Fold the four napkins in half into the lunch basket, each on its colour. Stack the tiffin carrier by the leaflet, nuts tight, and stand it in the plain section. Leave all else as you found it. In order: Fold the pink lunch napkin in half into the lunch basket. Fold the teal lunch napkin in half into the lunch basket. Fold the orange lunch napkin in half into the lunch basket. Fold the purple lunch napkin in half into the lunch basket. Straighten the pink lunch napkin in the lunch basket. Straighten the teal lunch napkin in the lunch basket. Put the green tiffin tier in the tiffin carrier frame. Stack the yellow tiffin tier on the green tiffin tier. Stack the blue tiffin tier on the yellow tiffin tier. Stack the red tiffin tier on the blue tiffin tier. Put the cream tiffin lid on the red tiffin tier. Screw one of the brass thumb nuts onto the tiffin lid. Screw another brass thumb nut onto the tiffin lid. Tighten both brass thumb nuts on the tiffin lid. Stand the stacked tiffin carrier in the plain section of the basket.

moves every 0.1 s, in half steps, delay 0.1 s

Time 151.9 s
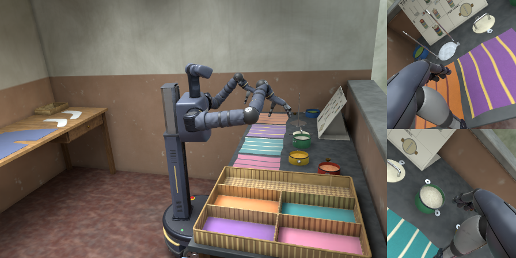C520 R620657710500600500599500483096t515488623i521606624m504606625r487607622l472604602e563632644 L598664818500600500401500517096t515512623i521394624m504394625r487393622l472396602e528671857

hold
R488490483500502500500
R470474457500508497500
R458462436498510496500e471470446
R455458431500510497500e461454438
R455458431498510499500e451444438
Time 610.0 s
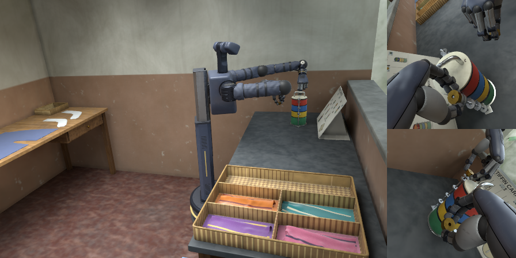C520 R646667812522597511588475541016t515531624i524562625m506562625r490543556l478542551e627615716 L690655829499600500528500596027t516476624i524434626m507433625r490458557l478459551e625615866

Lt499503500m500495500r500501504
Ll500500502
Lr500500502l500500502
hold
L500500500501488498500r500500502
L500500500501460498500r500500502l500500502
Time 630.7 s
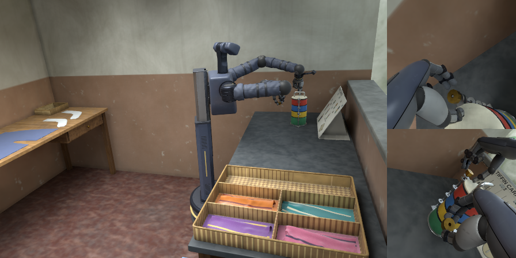C520 R647667811522597511588475541016t515531624i524562625m507562625r490543556l478542551e627615716 L690655829499600500472500404042t515482624i523425625m507424625r490459566l479461560e624595858

Rt504521492i497488496
Lt500495500i500505500m500505500
hold
Lt500495500i500505500m500505500
L500500500t500496500i500505500m500505500
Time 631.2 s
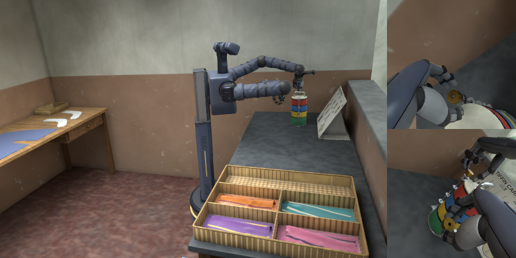C520 R646667812522597511588475541016t516531624i523563625m507562625r490543556l478542551e627615716 L690655829499600500472500404036t515479624i523429625m507428625r490459566l479461560e624595858

Lt500496500i500505500m500505500
Lt500496500i500505500m500505500
Lt500496500i500505500m500505500
Lt500495500i500505500m500505500
Lt500495500i500505500m500505500
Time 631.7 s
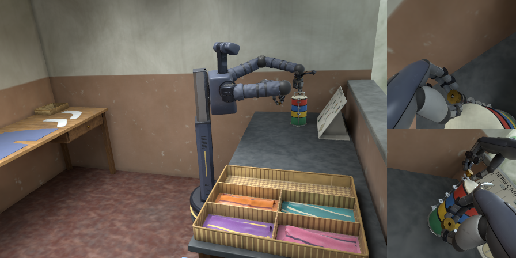C520 R646667812522597511588475541016t517531624i523563625m507562625r490543556l478542551e627615716 L690655829499600500472500404023t515473624i523436625m507435625r490459566l479461560e624595858

Rt501520493 Lt500499500i500501500m500501500
Lt500494498i500502499m499503498l500500499
Lt501488496i499505498m499505497r500500497l500500497
Lt501485496i499507498m499507497l501500497
Lt501486496r500500497
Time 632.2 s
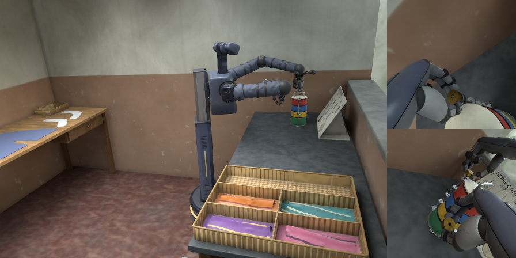C520 R646667812522597511588475541016t516531624i523563625m507562625r490543556l478542551e627615716 L690655829499600500472500404019t515471624i524438625m506437625r490459565l479461559e624595858

L500498500500510500500t501486496i499507498m500507497r500500497l501499497
L500500500500534500500
L499500502500554500500r500500497
L499498502500560500500m500507498r500499497l500500498e477486553
L500498500498560499500e476488552
